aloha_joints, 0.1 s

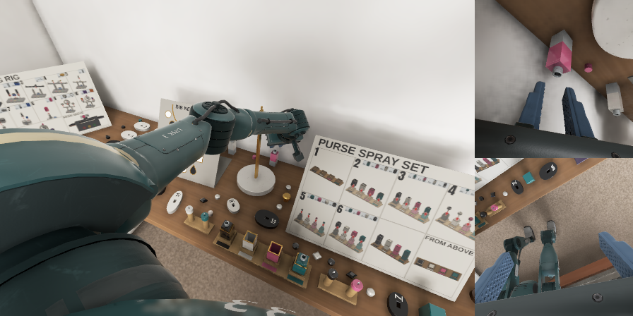R joints -21 137 34 116 -49 77 -137, 373 -242 413, 0 0 -100, 0 -100 0, 110. L joints 72 24 -95 36 53 -59 -98, 677 391 101, 35 46 -82, -79 61 0, 24. Torso joints 451. Base. Head 42 42. Camera 91 56 626, 55 50 -67, 67 -74 0
[1.260, 0.425, -1.661, 0.637, 0.921, -1.038, -1.711, 0.22, -0.366, 2.383, 0.602, 2.020, -0.852, 1.336, -2.383, 1.00, 0.451, 0.000, 0.000, 0.000, 0.733, 0.733]

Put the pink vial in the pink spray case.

[1.225, 0.383, -1.654, 0.552, 0.920, -0.992, -1.729, 0.22, -0.365, 2.383, 0.602, 2.021, -0.852, 1.336, -2.383, 1.00, 0.451, 0.000, 0.000, 0.000, 0.732, 0.733]
